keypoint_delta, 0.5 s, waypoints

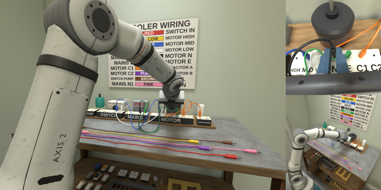R 148 160 715, 16 64 75, 98 -1 -21, 10. Camera 248, 0 14 99, 100 0 0

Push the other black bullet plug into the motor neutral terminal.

R500512500508500498489500502
